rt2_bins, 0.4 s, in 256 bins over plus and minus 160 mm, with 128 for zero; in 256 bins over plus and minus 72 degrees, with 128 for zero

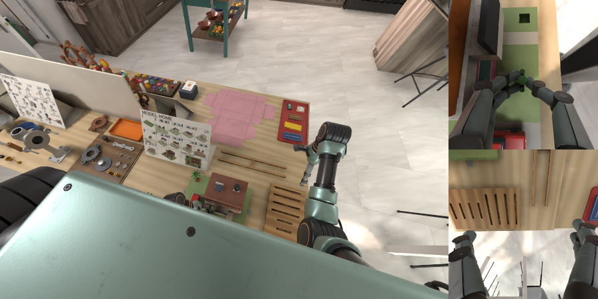R 505 -223 242, -1 0 -100, 100 4 -1, 126, tips 0 -86 139, 12 84 140, -12 85 140. L 204 129 34, 4 -54 -84, -100 3 -6, 5, tips 0 11 145, 12 -11 146, -12 -11 146. Base. Camera 117 20 887, 49 15 -86, 30 -96 0

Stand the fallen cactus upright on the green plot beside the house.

0 128 128 128 128 128 128 0 128 128 128 128 128 128 128 128 128 128 128 128 128 128 128 241 128 138 132 128 119 130 128 120 130 128 128 128
